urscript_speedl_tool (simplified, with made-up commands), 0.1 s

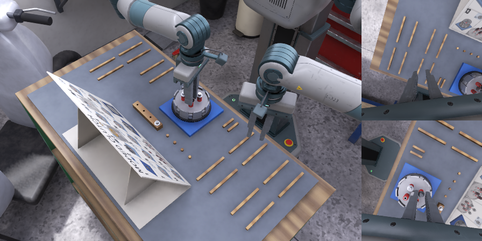R 28 794 674, 0 100 0, -51 0 -86, 20. L 204 749 506, 0 100 0, -95 0 32, 24. Camera 909, 0 81 59, 100 1 0

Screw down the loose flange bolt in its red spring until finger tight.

right: speedl(in_tool([0.007, 0.005, -0.009, 0.07, -0.04, -1.75]), a=5)
right: rq_move(214)
left: speedl(in_tool([0.000, 0.000, 0.000, 0.00, 0.00, 0.00]), a=5)
left: rq_move(208)
